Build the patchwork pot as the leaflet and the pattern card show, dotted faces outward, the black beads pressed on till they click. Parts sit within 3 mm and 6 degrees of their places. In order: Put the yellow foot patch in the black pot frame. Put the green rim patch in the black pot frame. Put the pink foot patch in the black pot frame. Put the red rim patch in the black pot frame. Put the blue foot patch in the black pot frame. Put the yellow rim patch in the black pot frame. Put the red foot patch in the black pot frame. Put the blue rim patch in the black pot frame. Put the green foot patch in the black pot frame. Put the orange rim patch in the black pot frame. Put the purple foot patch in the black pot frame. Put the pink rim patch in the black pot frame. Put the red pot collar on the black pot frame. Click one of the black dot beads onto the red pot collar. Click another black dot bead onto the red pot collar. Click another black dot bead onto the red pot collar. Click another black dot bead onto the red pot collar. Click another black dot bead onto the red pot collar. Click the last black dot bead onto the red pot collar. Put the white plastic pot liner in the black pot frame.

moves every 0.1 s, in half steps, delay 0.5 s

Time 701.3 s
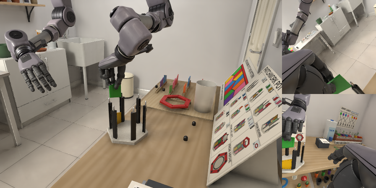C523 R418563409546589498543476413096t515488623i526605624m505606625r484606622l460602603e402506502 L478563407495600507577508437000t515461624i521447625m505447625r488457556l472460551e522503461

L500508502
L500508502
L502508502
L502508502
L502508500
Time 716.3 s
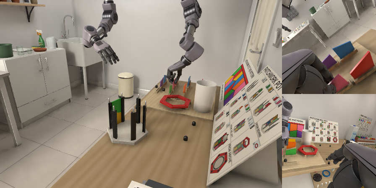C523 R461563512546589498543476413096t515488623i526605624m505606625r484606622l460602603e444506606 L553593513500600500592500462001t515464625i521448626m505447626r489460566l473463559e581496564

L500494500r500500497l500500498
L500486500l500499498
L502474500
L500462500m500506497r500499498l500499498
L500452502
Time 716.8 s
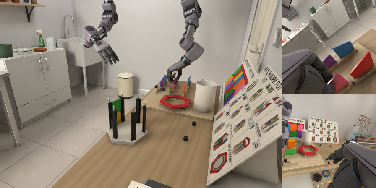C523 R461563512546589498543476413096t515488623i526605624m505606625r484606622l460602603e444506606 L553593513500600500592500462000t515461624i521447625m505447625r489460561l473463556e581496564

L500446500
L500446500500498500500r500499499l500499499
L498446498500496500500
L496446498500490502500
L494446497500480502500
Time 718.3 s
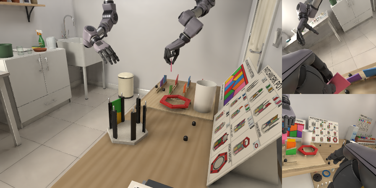C523 R461563512546589498543476413096t515488623i526605624m505606625r484606622l460602603e444506606 L544562508501600500600499491000t515461624i521447625m505447625r488458556l472460551e600482570

L452488476498474500500
L456488478498476500500
L464492481500480500500
L473494486500486500500
L483496493500492500500
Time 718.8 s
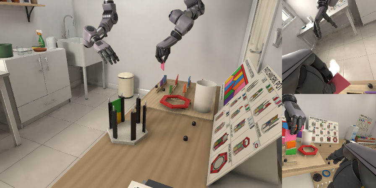C523 R461563512546589498543476413096t515488623i526605624m505606625r484606622l460602603e444506606 L531559501500600500598500517000t515461624i521447625m505447625r488458556l472460551e586492574

hold
hold
hold
L500500500 B503500500
B509500500
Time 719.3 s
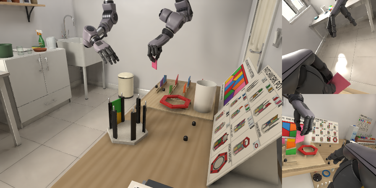C523 R461563512546589498543476413096t515488623i526605624m505606625r484606622l460602603e444506606 L520557496500600500593500537000t515461624i521447625m505447625r488458556l472460551e570500578

B518500500
B527500500
B535500501
B544500501
B550501500
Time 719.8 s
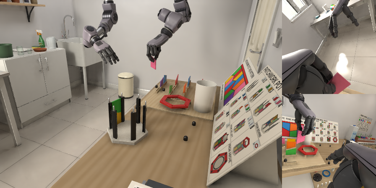C523 R461563511547589498543476413096t515488623i526605624m505606625r484606622l460602603e444506605 L519557495500600500592500538000t515461624i521447625m505447625r488458556l472460551e569500578

B556501500
B561500501
B565500501
B568500501
B570501500
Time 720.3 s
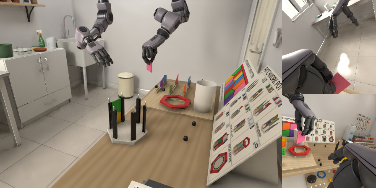C523 R454563494546589498543476413096t515488623i526605624m505606625r484606622l460602603e438506591 L512557478500600500592500538000t515461624i521447625m505447625r488458556l472460551e563500563

B569501500
B567500501
B564500501
B562500501
B557501500
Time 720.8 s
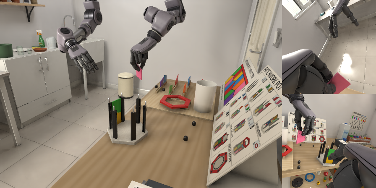C523 R441563462547589498543476413096t515488623i526605624m505606625r484606622l460602603e425506559 L499557446500600500592500539000t515461624i521447625m505447625r488458556l472460551e550500532

B550501500
B543500501
B536500501
B528500500
B519500500
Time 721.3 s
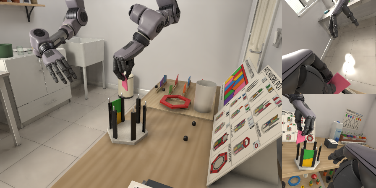C523 R427563428546589498544476413096t515488623i526605624m505606625r484606622l460602603e411506525 L485556413500600500592500539000t515461624i521447625m505447625r488458556l472460551e536500498

B510500500
hold
hold
hold
hold
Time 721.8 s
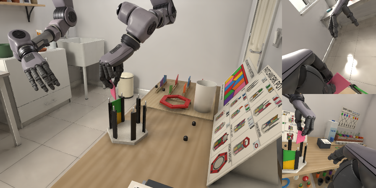C523 R420563409546589499544476413096t515488623i526605624m505606625r484606622l460602603e402506503 L478556393500600500592500539000t515461624i521447625m505447625r488458556l472460551e527500476

hold
hold
hold
L498504500496502500500
L498506502492502501500
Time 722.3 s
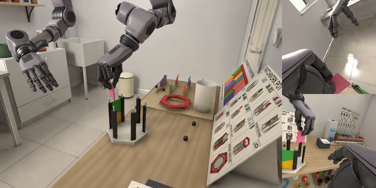C523 R420563409546589499544476413096t515488623i526605624m505606625r484606622l460602603e402506502 L477557393500600500592500539000t515461624i521447625m505447625r488458556l472460551e527500476

L498506502490502501500
L498506500490502501500
L498506500490502501500
L498506502490502501500
L498508502
L498512502
L498512498
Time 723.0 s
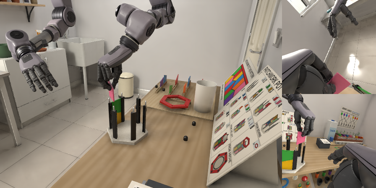C523 R419563409546589499544476413096t515488623i526605624m505606625r484606622l460602603e402506502 L477558393500600496593502538000t515461624i521447625m505447625r488458556l472460551e526500478

L500510500
L500510500
L500512500
L500510498
L500508500
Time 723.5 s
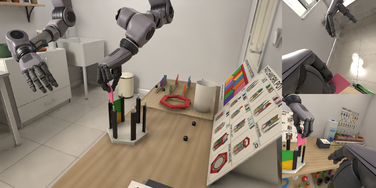C523 R419563409546589499544476413096t515488623i526605624m505606625r484606622l460602603e402506502 L477560393499599489593505536000t515461624i521447625m505447625r488458556l472460551e525500480

L500506500
hold
hold
hold
hold
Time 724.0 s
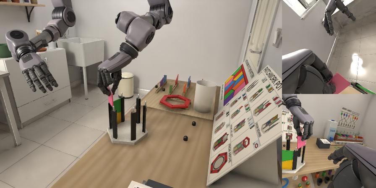C523 R419563409546589499544476413096t515488623i526605624m505606625r484606622l460602603e402506502 L477563393499599489593505536000t515461624i521447625m505447625r488458556l472460551e524500480

hold
L500500502
hold
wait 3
L500502500
L500504500
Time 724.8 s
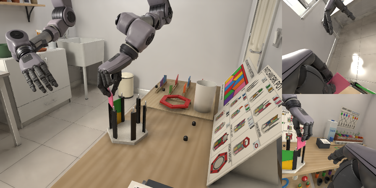C523 R419563409546589499544476413096t515488623i526605624m505606625r484606622l460602603e402506502 L477564393499599489593505536000t515461624i521447625m505447625r488458556l472460551e524500480

L500506500
hold
L500502502
L498504502500500502500
L500504500502500502500
L502504498504500502500
L502504498504500502500
L502504498504500502500
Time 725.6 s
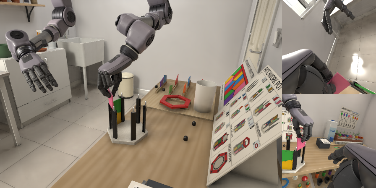C523 R419563409546589499544476413096t515488623i526605624m505606625r484606622l460602603e402506502 L477564393499599489593505536000t515461624i521447625m505447625r488458556l472460551e523500480

L502504498504500502500
L502506498
L500506500502500502500
L500506500
L502506498502500500500
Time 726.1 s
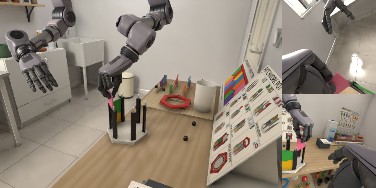C523 R420563409546589499544476413096t515488623i526605624m505606625r484606622l460602603e402506502 L477566393497600492593505536000t515461624i521447625m505447625r488458556l472460551e524500479

L500506498
L500506498502500502500
L502508500
L502508500
L500508500
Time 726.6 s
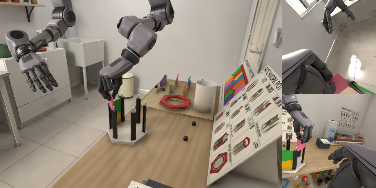C523 R420563409546589499544476413096t515488623i526605624m505606625r484606622l460602603e402506502 L477567393496600494593506537000t515461624i521447625m505447625r488458556l472460551e525501477

L498510500
L500510500
L500512500
L500510500
L500510500
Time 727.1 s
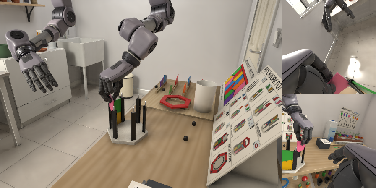C523 R420563409546589499544476413096t515488623i526605624m505606625r484606622l460602603e402506502 L477569393496600496593506537000t515461624i521447625m505447625r488458556l472460551e525501476

L500510500
L500510498
L500510498
L500512500
L500512500
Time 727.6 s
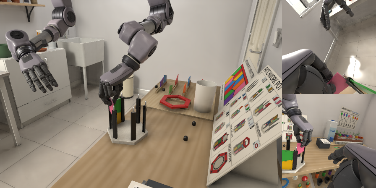C523 R419563409546589499544476413096t515488623i526605624m505606625r484606622l460602603e402506502 L477572393495600495593506537000t515461624i521447625m505447625r488458556l472460551e524501475

L500510500
L500508500
L498510500
L498510500
L500510500
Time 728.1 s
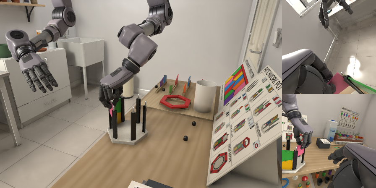C523 R420563409546589499544476413096t515488623i526605624m505606625r484606622l460602603e402506502 L477575392496600496593506537000t515461624i521447625m505447625r488458556l472460551e523502474

L500510500
L500510500
L500508500
hold
hold
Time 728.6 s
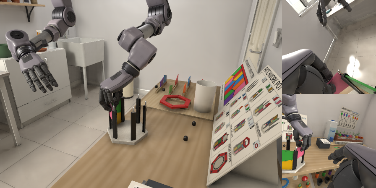C523 R420563409546589499544476413096t515488623i526605624m505606625r484606622l460602603e402506502 L477578393496600495593506537000t515461624i521448625m505447625r488458556l472460551e522502474

Li499507498r500499499l500499499
Lt501493498i500504499m500503499r500499500
Lt500501500i500500499m500501500r500501500l500501500
Li500500499m500499500r500501501l500501501
Li500499500
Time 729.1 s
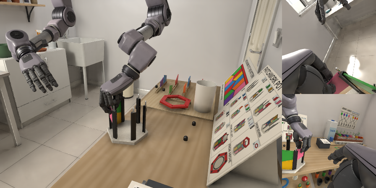C523 R420563409546589499544476413096t515488623i526605624m505606625r484606622l460602603e402506502 L477580393495600495593506537000t515461624i521448625m505447625r488458556l472460551e521502473

Lt500500499i500499500m500498499
Lt500501500i500498500m500498500
Lt500505500i501494500m500494500r500500501l500500501
Lt500507500i501492500m500492500r500501505l500501504
Lt500506500m500493500r500501505l500501505
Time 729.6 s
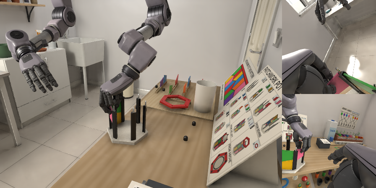C523 R419563409546589499544476413096t515488623i526605624m505606625r484606622l460602603e402506502 L477580393495600495593506537002t515464624i521446625m505446625r488458556l472461551e521502473

Lt500502500r500501506l500501505
Lt500500501m500499501r500501505l500501504
hold
Li500499500r500500502
Ll500500501
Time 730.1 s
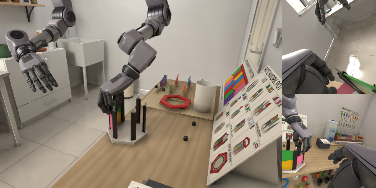C523 R419563409546589499544476413096t515488623i526605624m505606625r484606622l460602603e402506502 L477580393495600495593506537015t515469624i522439625m505439625r488459560l473461554e521502473

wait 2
L500490500
L500480500
L502470500
L502462500
L500458500
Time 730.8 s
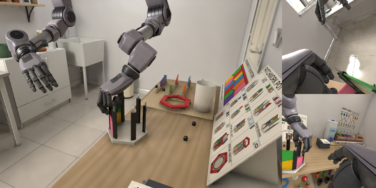C523 R419563409546589499544476413096t515488623i526605624m505606625r484606622l460602603e402506502 L477580393495600495593506537018t515470625i522437625m505437626r489460566l473462559e521502473

L498462500500502500500
L498468500500506500500
L502474500502508498500
L510472501502512498500
L518468502502518500500
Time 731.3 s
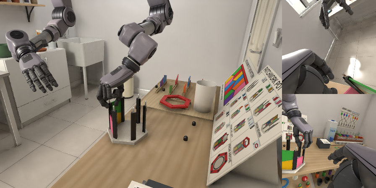C523 R420563409547589499544476413096t515488623i526605624m505606625r484606622l460602603e402506502 L477572392496600495593506537018t515470625i522437625m505437626r489460566l473462559e524501475

L537478505502522500500
L551490508502522498500
L559496509502524498500
L557498507502524500500
L557500507502524500500
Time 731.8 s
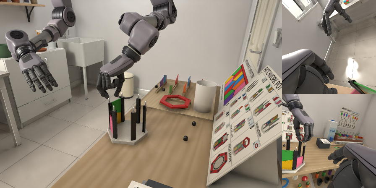C523 R419563409546589499544476413096t515488623i526605624m505606625r484606622l460602603e402506502 L479563393496600496596505527018t515470625i522437625m505437626r489460566l473462559e531499473

L557502509502524498500
L557500509502524498500
L557500507502524498500
L557500509502524498500
L557500511502524498500
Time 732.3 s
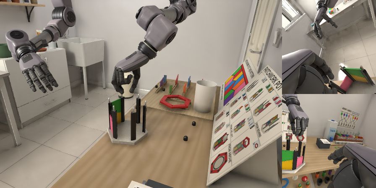C523 R420563409547589499544476413096t515488623i526605624m505606625r484606622l460602603e402506502 L494561395497600498600503505018t515470625i522437625m505437626r489460566l473462559e550489465

L557500509500524498500
L555500507500524498500
L551500508502522498500
L547500508502518498500
L537500507500514498500
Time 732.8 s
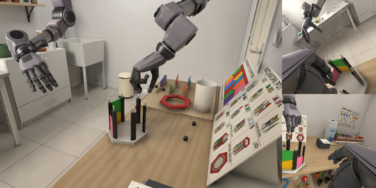C523 R419563409546589499544476413096t515488623i526605624m505606625r484606622l460602603e402506502 L508561397499600500599501484018t515470625i522437625m505437626r489460566l473462559e560481459

L526502504500510500500
L512502501500506500500
L504500500
hold
hold
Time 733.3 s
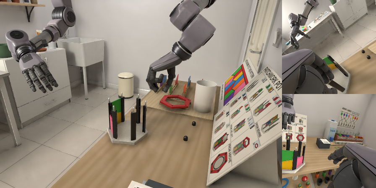C523 R420563409547589499544476413096t515488623i526605624m505606625r484606622l460602603e402506502 L523561400501600500593499464018t515470625i522437625m505437626r489460566l473462559e567471453

B499500500
B496501500
B489502500
B481503500
B473504500
B466506500
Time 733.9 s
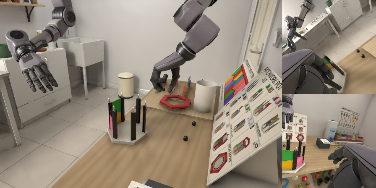C523 R419563409546589499544476413096t515488623i526605624m505606625r484606622l460602603e402506502 L524561400501600500592499462018t515470625i522437625m505437626r489460566l473462559e568470452

B459507501
B453508501
B447509500
B443510500
B439511501
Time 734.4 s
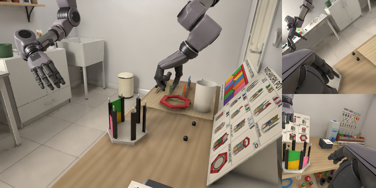C523 R424563417546589499544476413096t515488623i526605624m505606625r484606622l460602603e406506509 L529561408501600500592499462018t515470625i522437625m505437626r489460566l473462559e572470459

B436511501
B432512501
B431512500
B430512500
B432512501
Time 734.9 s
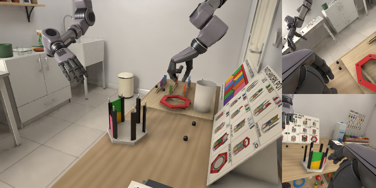C523 R440563441547589499544476414096t515488623i526605624m505606625r484606622l460602603e420506532 L545561433501600500592499462018t515470625i522437625m505437626r489460566l473462559e586470482

B432512501
B433511501
B436511500
B441510500
B444510501
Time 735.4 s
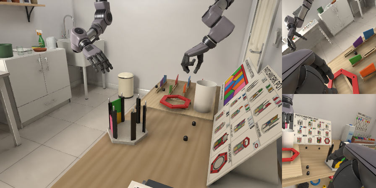C523 R460563473546589499544476414096t515488623i526605624m505606625r484606622l460602603e440506564 L565561465501600500592499462018t515470625i522437625m505437626r489460566l473462559e606470514

B451509501
B457507500
B463506500
B471505500
B477504500
